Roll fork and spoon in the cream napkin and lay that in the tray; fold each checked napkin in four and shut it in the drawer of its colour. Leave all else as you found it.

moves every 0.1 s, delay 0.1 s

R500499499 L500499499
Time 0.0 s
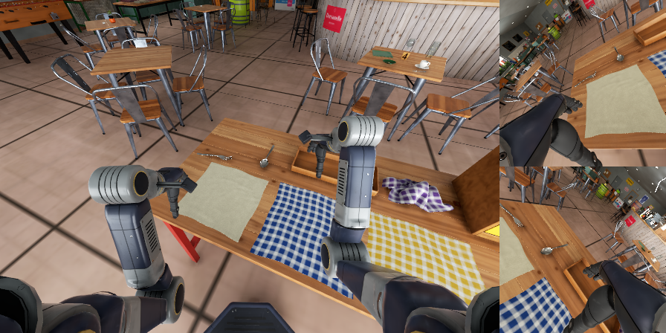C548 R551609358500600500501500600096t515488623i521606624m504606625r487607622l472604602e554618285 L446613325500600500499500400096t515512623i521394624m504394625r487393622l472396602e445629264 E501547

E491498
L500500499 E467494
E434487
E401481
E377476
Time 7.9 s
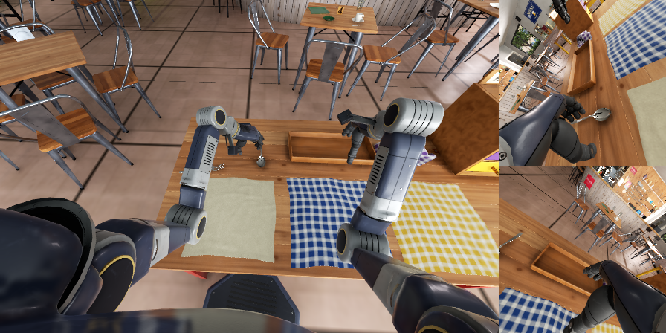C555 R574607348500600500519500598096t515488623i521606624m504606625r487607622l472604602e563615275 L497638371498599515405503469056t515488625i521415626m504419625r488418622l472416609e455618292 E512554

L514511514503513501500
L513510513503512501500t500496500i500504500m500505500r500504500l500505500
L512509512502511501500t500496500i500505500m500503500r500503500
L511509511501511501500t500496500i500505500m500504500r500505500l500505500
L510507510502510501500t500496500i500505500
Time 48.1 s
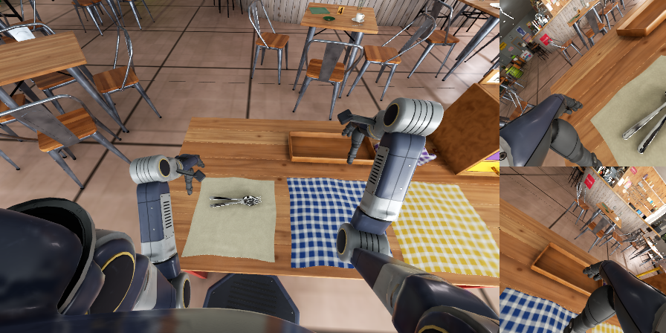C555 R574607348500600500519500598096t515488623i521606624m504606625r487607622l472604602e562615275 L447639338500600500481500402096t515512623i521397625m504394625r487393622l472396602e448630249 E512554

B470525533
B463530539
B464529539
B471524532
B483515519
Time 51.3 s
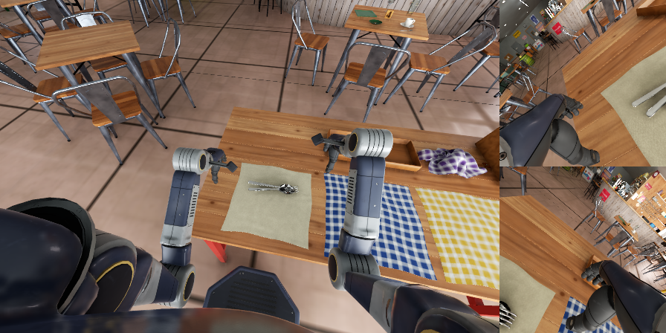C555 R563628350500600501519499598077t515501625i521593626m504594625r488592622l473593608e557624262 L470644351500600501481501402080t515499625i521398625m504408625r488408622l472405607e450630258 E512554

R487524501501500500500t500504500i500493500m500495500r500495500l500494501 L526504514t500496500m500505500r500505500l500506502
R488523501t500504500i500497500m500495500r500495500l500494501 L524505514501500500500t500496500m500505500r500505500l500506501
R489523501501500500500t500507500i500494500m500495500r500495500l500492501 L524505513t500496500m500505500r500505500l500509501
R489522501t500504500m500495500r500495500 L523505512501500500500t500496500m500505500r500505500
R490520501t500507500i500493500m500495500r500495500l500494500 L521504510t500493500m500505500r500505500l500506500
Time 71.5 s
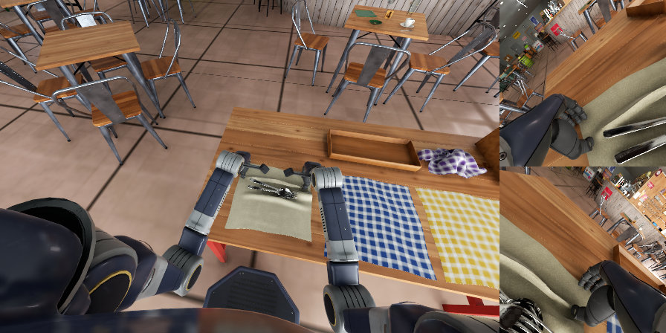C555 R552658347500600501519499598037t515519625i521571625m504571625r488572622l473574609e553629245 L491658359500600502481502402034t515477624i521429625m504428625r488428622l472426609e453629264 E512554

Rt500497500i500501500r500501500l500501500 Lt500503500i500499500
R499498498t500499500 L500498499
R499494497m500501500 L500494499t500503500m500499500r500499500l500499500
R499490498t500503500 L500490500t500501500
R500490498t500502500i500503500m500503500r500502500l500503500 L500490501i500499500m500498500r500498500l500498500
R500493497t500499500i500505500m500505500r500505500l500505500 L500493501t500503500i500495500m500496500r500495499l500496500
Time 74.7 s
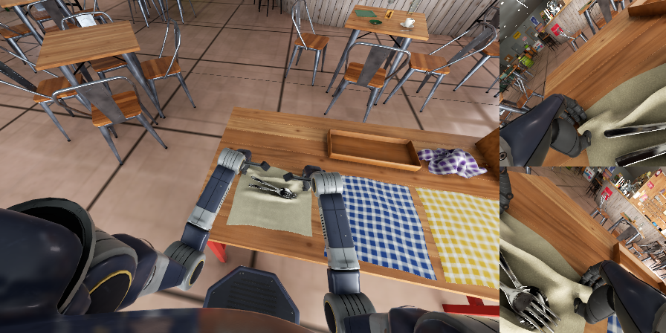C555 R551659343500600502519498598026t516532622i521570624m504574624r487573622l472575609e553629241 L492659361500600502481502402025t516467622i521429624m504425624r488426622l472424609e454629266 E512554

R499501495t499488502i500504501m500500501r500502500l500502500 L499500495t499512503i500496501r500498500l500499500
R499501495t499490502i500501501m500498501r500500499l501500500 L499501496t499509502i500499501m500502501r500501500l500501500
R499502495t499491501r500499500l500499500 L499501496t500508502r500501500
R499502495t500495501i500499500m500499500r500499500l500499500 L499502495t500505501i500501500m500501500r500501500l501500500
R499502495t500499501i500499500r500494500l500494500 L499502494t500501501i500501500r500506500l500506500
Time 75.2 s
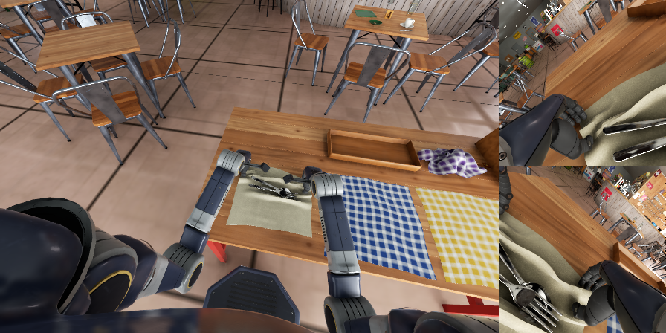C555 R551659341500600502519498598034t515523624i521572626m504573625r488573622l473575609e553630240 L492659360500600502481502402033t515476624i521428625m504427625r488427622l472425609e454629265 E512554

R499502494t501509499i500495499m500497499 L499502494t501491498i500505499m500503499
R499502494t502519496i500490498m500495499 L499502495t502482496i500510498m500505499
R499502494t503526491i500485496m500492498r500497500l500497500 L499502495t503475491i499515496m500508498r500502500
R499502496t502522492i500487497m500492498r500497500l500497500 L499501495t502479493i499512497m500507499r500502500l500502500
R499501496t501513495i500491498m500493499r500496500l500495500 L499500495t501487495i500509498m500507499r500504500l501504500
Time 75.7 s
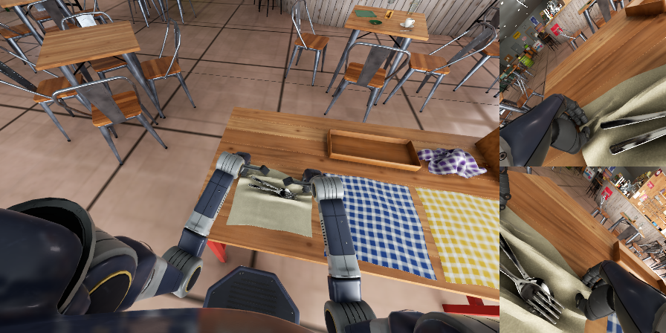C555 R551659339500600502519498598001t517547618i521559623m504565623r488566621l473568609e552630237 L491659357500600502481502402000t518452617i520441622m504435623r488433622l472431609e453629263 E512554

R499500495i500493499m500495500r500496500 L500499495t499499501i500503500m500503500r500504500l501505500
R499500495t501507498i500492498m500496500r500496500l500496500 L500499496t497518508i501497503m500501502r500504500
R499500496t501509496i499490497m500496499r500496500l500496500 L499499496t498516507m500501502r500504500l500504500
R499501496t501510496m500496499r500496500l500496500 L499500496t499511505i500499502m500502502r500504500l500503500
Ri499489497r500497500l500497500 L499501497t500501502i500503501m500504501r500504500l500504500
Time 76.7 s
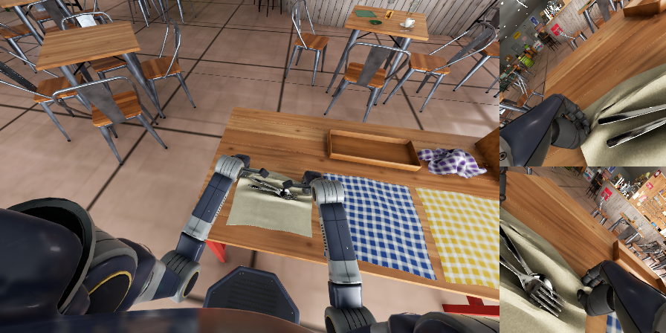C555 R550659337500600502519498598000t517548619i521560625m504557623r488556622l472558609e552630235 L491659355500600502481502402000t515452621i521446624m504446623r488447622l472445610e452629261 E512554

Lt503483492
Rr500499500 Lr500501500
Ri499484494m500496498r500499500l500499500 Li499513495m500503499l500501500
Rt501514493 Lt503485492r500501500
Rr500499500l500499500 Lr500501500l500501500
Li499514495m501503499l500501500
hold
L500497499t503487494i500512495
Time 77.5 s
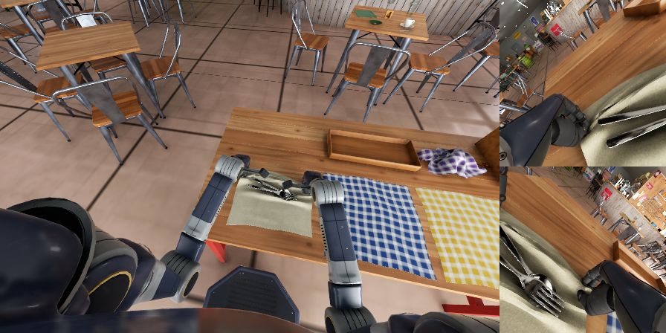C555 R550659337500600502519498598000t517548620i520560625m504556623r488554622l472556609e552630235 L491659355500600502481502402000t514450620i520446625m504448623r488449622l472447609e452629261 E512554

L500492499t502498499i500506497m499500500r500498500l500498500
L500488500t501513503i500496499m499493501r500492500l498491500
L500488501t500514504i500495501m500494502r500494500l500495500
L500491501t501518503i500490501m500489502r500489500l500492500
L500495501r500494500l501494500
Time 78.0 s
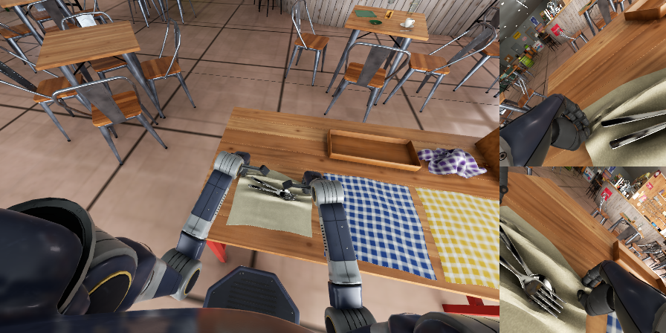C555 R550659337500600502519498598000t517548620i520560625m504556623r488554621l472556609e552630235 L491654355500600502481502402008t515464624i521441625m504441625r488441622l472440610e453629262 E512554

L499498501501500500500t500510500i500492500m500492500r500491500l501492500
L498499501502500499500t500509500i500492500m500492500r500493500l499490500
L498499500502500499500r500492500l500491500
L499499500502500500500t500512500i500488500m500488500r500489500l500487500
L499501500t500511500i500489500m500489500r500488500l501489500
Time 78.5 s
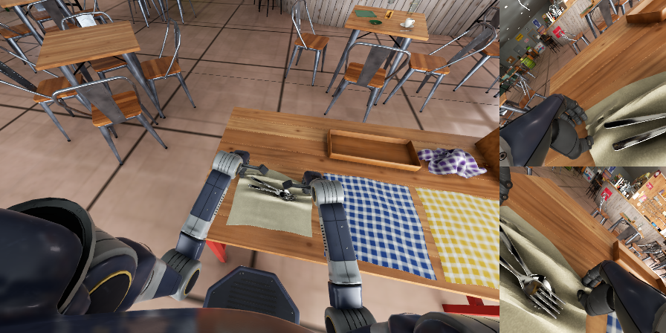C555 R550659337500600502519498598000t517548620i520560625m504556623r488554621l472556609e552630235 L490653356501600505481505402035t515478624i521428625m504428625r488428622l472426610e452629262 E512554

L500504499l501492499
L500507499
L500509499
L500510499
L500509499
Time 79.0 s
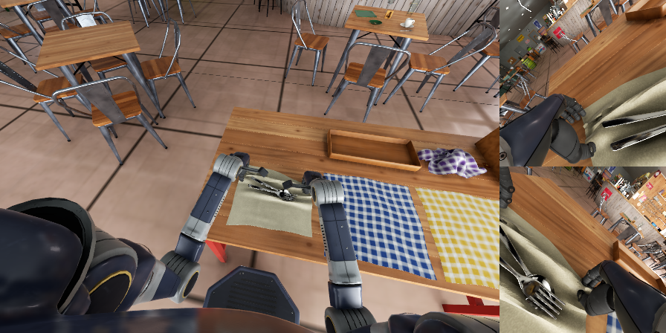C555 R550659337500600502519498598000t517548620i520560625m504556623r488554621l472556609e552630235 L490658356501600505481505402051t515486624i521420625m504420625r488419622l473418609e452630260 E512554

L500506499
L500503499
Rm500496499
hold
hold
hold
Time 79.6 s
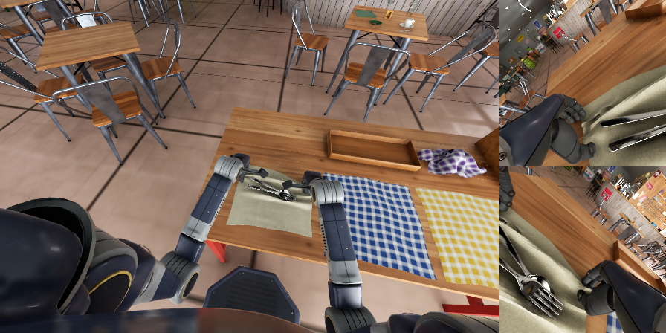C555 R550659337500600502519498598000t517548620i520560625m504556624r488554621l472556609e552630235 L490658356501600505481505402052t515487624i521420625m504420625r488419622l473418609e452630260 E512554

Rl500499500
Rr500499500 L500503499499500500500t501500501
L500503499498500500500
L501503499498500500500
hold
L501503498499500501500t502500500
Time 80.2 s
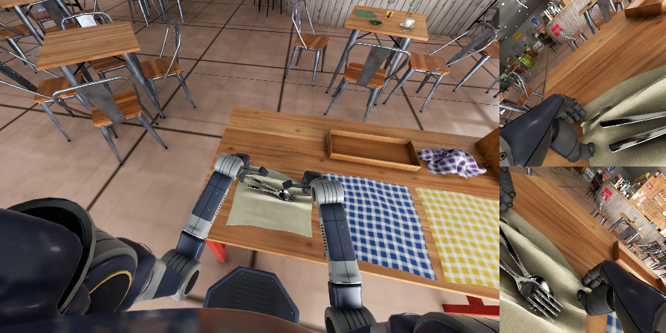C555 R550659337500600502519498598000t517548620i520560625m504556624r488553621l472555609e552630235 L491658356501600502481502402052t514487625i521420625m504420625r488419622l473418609e452629262 E512554

Lt502497500i500502500m500502500r500502500l500502500
L500502499t502494500i500503500r500506500l500506500
L500502499t502487498i500507499m500504499r500506500
Lt502481497i500510499m500506499r500505500l500505500
Lt502481496i500510499m500507499r500504500l500504500
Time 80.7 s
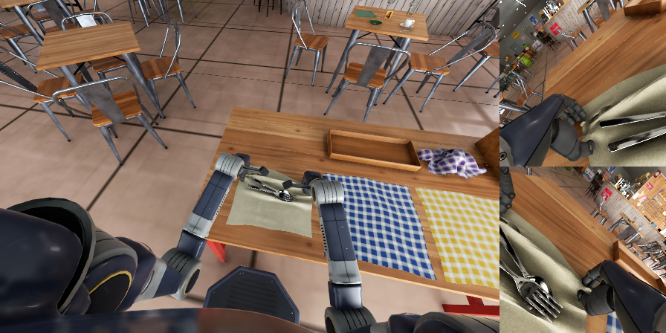C555 R550659337500600502519498598000t517548620i520560625m504556624r488553621l472555609e552630235 L491659356500600501481501402036t515476623i521427625m504424625r488425622l473424609e452629262 E512554

Li500508499m500506499r500505500l500505500
Lt500497500m500505500r500507500l500506500
Lt499503501i500502500r500506500l500506500
Lt499504502i500500501l500503500
Lt499507502i500497501m500499501r500499500l500499501
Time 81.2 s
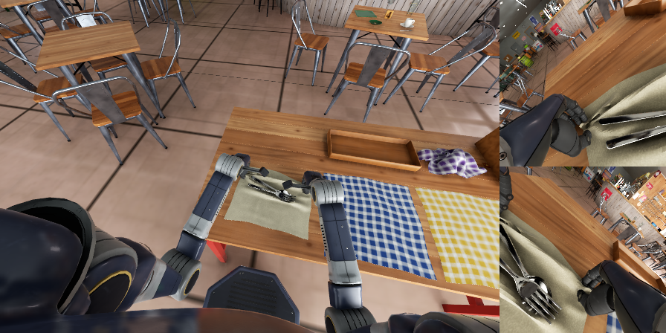C555 R550659337500600502519498598000t517548620i520560625m504556624r488553621l472555609e552630235 L491659356500600502481502402020t516468622i521434624m504431624r488434622l473431609e452629262 E512554

Lt499510502i500494501m500497501r500494500l500495500
Lt499510502i500494501m500496501l500494500
Lt500510502i500495501
Lt500509501r500498500
Lt500508501i500499500
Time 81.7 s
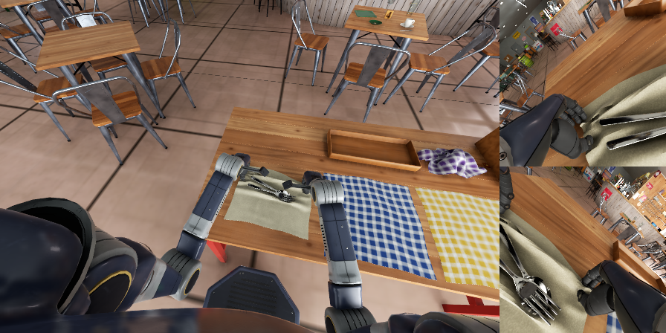C555 R550659337500600502519498598000t517548620i520560625m504556624r488553621l472555609e552630235 L491659356500600502481502402034t515476624i521427626m504427625r488428622l473425609e452629262 E512554

Lt500508501
Lt500498500i500503500m500501500r500506500l500506500
Lt501491498i500505499m500503499
Lt501483497i500508499m500504499
Lt502482496i500508498m500504499
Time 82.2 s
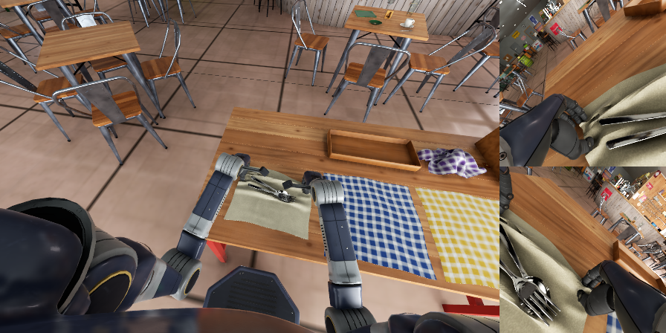C555 R550659337500600502519498598000t517548620i520560625m504556624r488553621l472555609e552630235 L491659356500600501481501402025t515471623i521432625m504430625r488433622l472431609e452629262 E512554

L500501500t502480494i500510498m500506499r500502500l500502500
Lt501486495i500509498m500506499r500503500l500503500
Lt500495499i500504499r500504500l500504500
Lt500498501i500503500m500503500r500504500l500504500
Lt500501501r500504500l500504500
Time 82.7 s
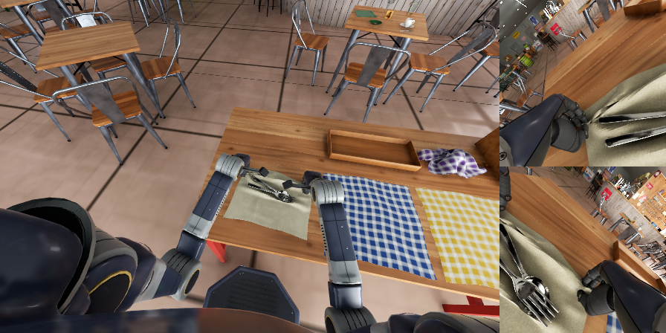C555 R550659337500600502519498598000t517548620i520560625m504556624r488553621l472555609e552630235 L491659356500600502481502402001t517455619i521441623m504437623r488437622l472435609e452629262 E512554

Lt500494498i499506499m500504500r500503500l500503500
Lt500495498r500503500l500503500
L500500500t501489495i499509497m500505499
Lt501488495i500510497r500503500l500503500
Lt502487494i500511496m500503499
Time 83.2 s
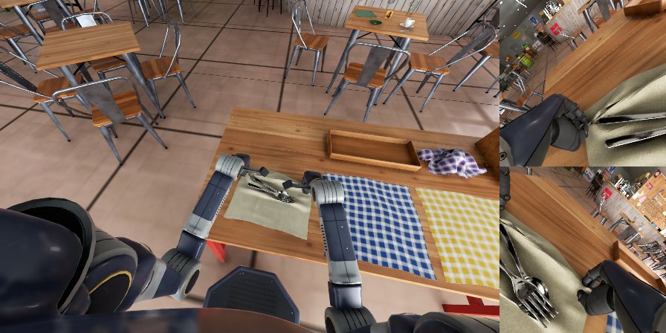C555 R550659337500600502519498598000t517548620i520560625m504556624r488553621l472555609e552630235 L491659356500600502481502402000t516454620i520441624m504442623r488441622l472439609e452629262 E512554

Lt502486494i500512496m500503499r500502500
Lr500502500l500502500
Lt501486494i499513496
Lt501485493m500502499r500502500
Li499514495m500502500l501501500
Lm500503500l500501500
Li500515495r500501500
Lt502484492l500501500
Lm501503499r500501500l500501500
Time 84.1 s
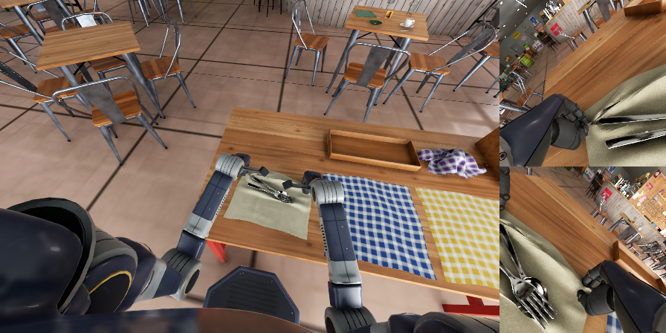C555 R550659337500600502519498598000t517548620i520560625m504556624r488553621l472555609e552630235 L491659356500600502481502402000t517453620i521441625m504446623r488446622l472444609e452629262 E512554

Li499515494r500501500l500502500
Lt501483492
hold
R500501498500500500500 L500500498500501500500
R500498497500501500500 L499497497i499516494r500501500
R499494496501502500500i500483494 L499493497501501499500
R498490496502502500500 L499489496502502499500
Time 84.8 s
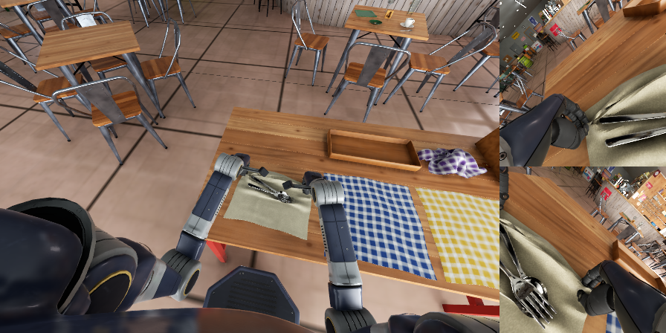C555 R550658335500600503521497598000t517548620i520560625m504556624r488553621l472555609e552630234 L490657355501600502480502402000t517453621i521441625m505446623r488447622l472445609e452629261 E512554

R498487496502502499500 L498488495502502500500
R499487495502502499500t501515493m501496498 L498488495502502500500m500503499
R499487495502502500500 L498488495502503499500
R498487496502503500500 L498487495502503499500
R498488495 L498487495502502500500t502483492
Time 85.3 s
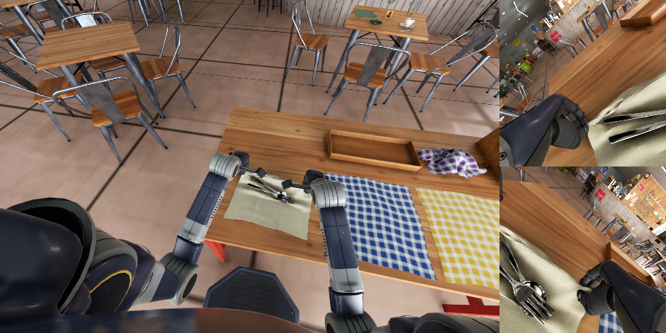C555 R549651334501600507525493597000t517548620i521560626m504555624r488553621l472555609e552630232 L490651353502600506475506403000t517453621i521441626m504446624r488447622l472445609e451630259 E512554

R498490495501502499500 L498489495502502500500
R498491496501502499500 L499491496
R499492497501501500500 L499492497501502499500i499517493m500504498l501501500
R500495498501501500500 L500495498r500501500
L500498498
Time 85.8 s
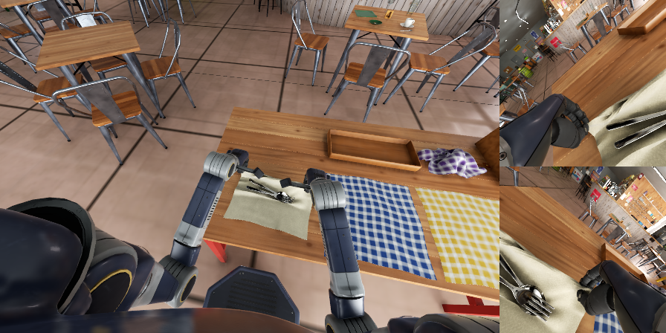C555 R549647332502600508528491596000t517548620i521560626m505555624r488553621l472555609e552630232 L489647352503600508472509404000t517453621i521441626m504446624r488448622l473446609e450630258 E512554

Lt501483491
L500499499
hold
R500499499
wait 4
R499499498 L499498498
R499498498 L499497497
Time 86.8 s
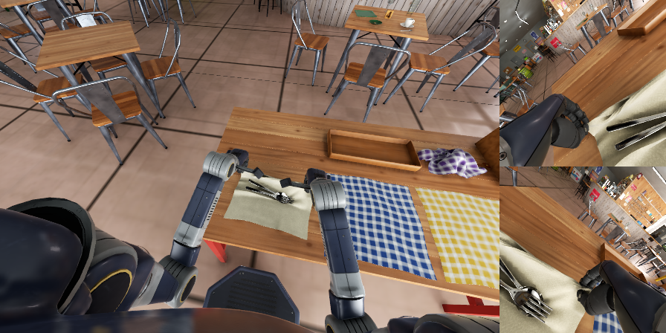C555 R549647332502600508528491596000t517548620i521560626m505555624r488553621l472555609e552630232 L489646352503600508472509404000t517452621i521441626m504446623r488448622l473446609e450630258 E512554

R499497497 L499496495499499501500
R499496496499499500500 L499495495
R499496496 L499493495
R500496496499500500500 L499493494499500500500
R499496495499500500500 L499493494
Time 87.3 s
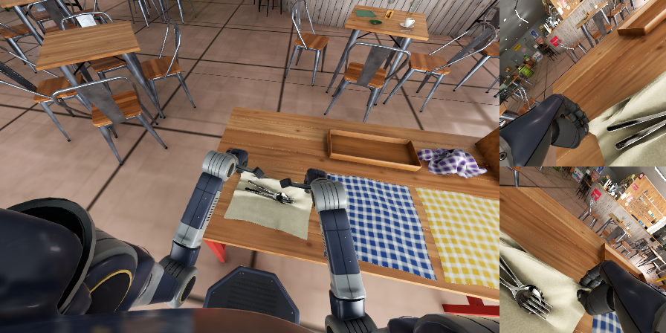C555 R548645331502600507527492596000t517548620i521560626m505555624r488553621l472555609e552630232 L488644349502600507473507404000t517452621i521441626m504446623r488448622l473446609e450630258 E512554

R499495495499499501500 L499492494499500500500
R499495495 L499493493
R499495495499500500500 L499493493499499500500
R498496495498500500500 L498492493498499501500
R499495495 L498492493
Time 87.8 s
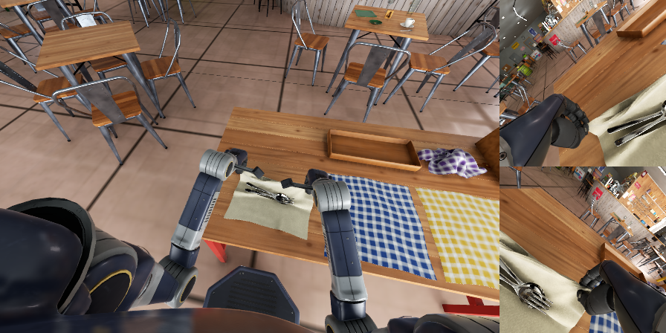C555 R548643328501600505526495596000t517548620i521560626m505555624r488553621l472555609e552630233 L488640346501600505474505404000t517453621i521441626m504446623r488448622l473446609e451630259 E512554

R499495495499499501500 L499492493499500500500
R499495495 L499492493
R499495495499500500500 L499492494499499500500
R499496495498500500500 L498493493498499501500
R499496496 L498493493
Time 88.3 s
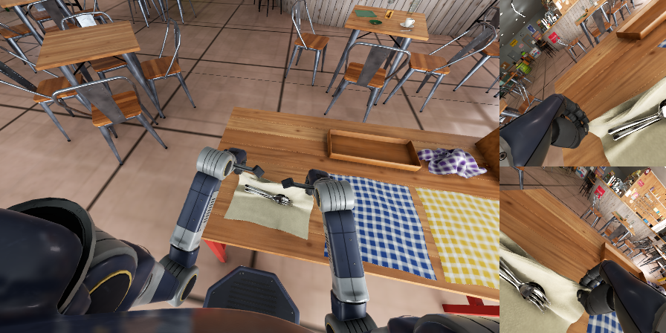C555 R547641326501600503526497597000t517548620i521560626m505555624r488553621l472555609e552630233 L487636343501600503475503403000t517453621i521441626m504446623r488448622l473446609e451630260 E512554

R499496496499499500500 L499493494499500500500
R499496496 L499494494499500500500
R499496496 L499494495
R499496496499500501500 L499494495499500501500
R499497497 L500495496
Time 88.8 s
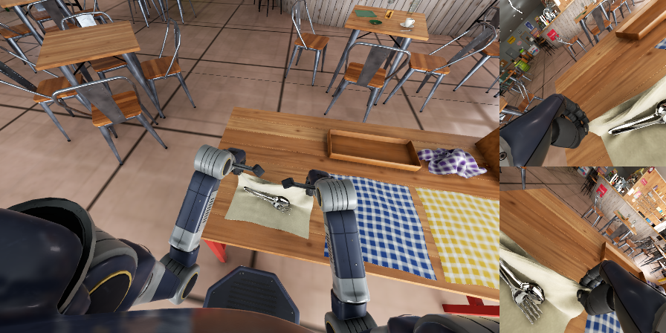C555 R547639324500600501525499597000t517548620i521560626m505555624r488553621l472555609e552630234 L487633340500600501475501403000t517453621i521441626m504446623r488448622l473446609e452630260 E512554

R500498498 L500496496499499500500
R500498498 L499497497
R500498498
hold
L500499499
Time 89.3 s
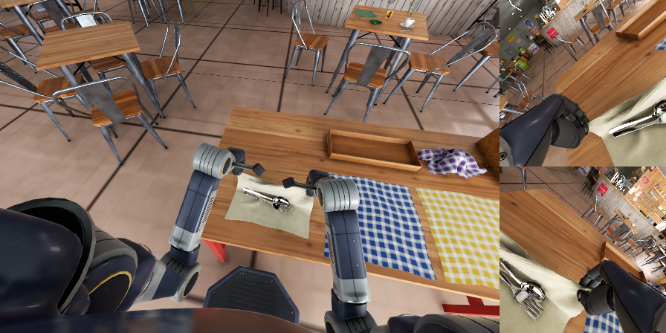C555 R547638323500600500525500597000t517548620i521560626m505555624r488553621l472555609e552630234 L486631339500600500476500403000t517453621i521441626m504446623r488448622l473446609e452629261 E512554

hold
hold
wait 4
L500498497
R500499498 L499497496
L499496495
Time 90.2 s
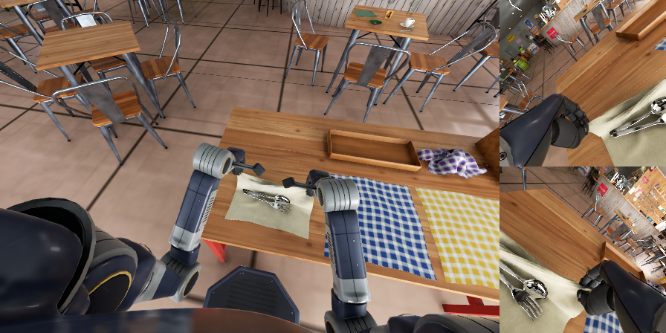C555 R547638323500600500525500597000t517548620i521560626m505555624r488553621l472555609e552630234 L486631338500600500476500403000t517453621i521441626m504446623r488448622l473446609e452629261 E512554

R499499498 L499495494
R499499498 L499494493
L498494493
R500500498 L499493494
R500499498 L499493493
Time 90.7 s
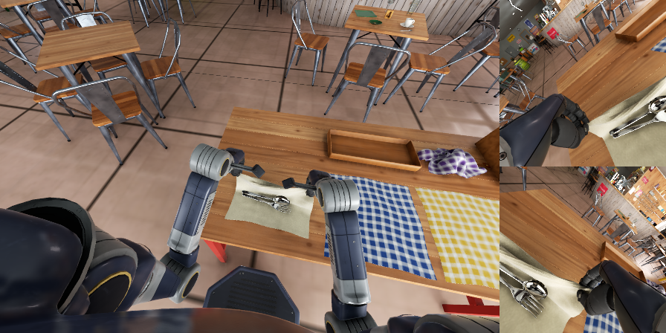C555 R546638323500600500525500597000t517548620i521560626m505555624r488553621l472555609e552630233 L486628335500600500476500403000t517452621i521441626m504446623r488448622l473446609e452629261 E512554

R499499498 L499493493
R499499498 L498494493
L498495494
R500499498 L499495495
L499496496
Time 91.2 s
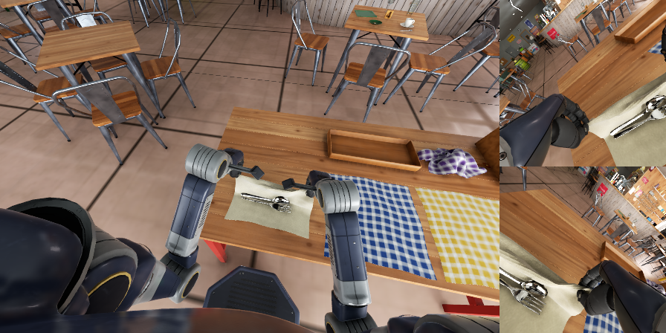C555 R546637322500600500525500597000t517548620i521560626m505555624r488553621l472555609e552630233 L485625332500600500476500403000t517452621i521441626m504446623r488448622l473446609e452629261 E512554

L499497497
hold
hold
hold
hold
R500501502 L501502505
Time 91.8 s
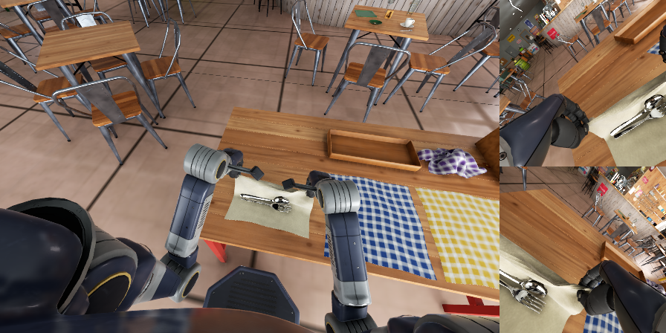C555 R546637322500600500525500597000t517548620i521560626m505555624r488553621l472555609e552630233 L485624332500600500476500403000t517452621i521441626m504446623r488448622l473446609e452629261 E512554

R501502507 L503504511
R503504510 L504506516
R503504512 L504508520
R503505512 L504508521
R503505513 L505508521
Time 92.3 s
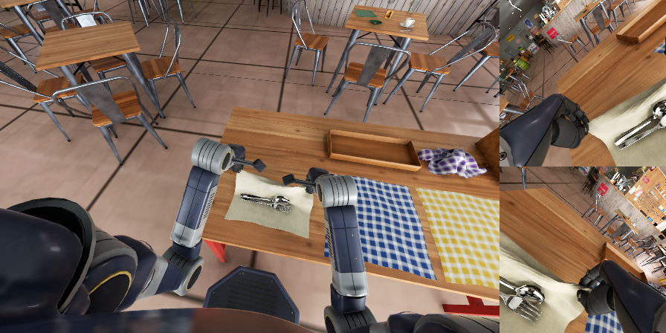C555 R547640328500600500525500597000t517548620i521560626m505555624r488553621l472555609e552630237 L487628341500600499476499403000t517452621i521441626m504446623r488448622l473446609e454629265 E512554

R503506512 L505509520
R503506511 L504510519
R503506511 L504511517
R502507511 L504512516
R502508510 L504513516
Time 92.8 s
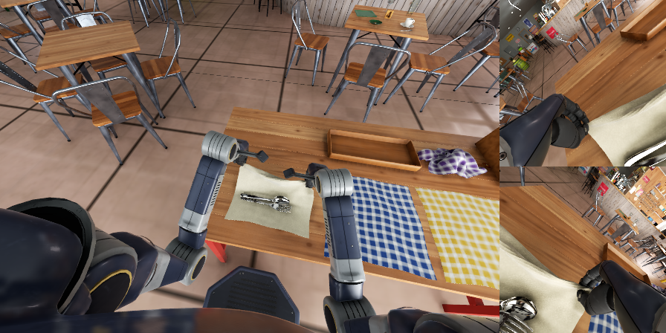C555 R549644334500600500525500597000t517548620i521560626m505555624r488553621l472555609e553629241 L489634351500600499476499403000t517452621i521441626m504446623r488448622l473446609e455628270 E512554

R502508510 L503514515
R502509509 L503515515
R502510508 L503515514
R502509507 L503514512
R502508507 L502514510
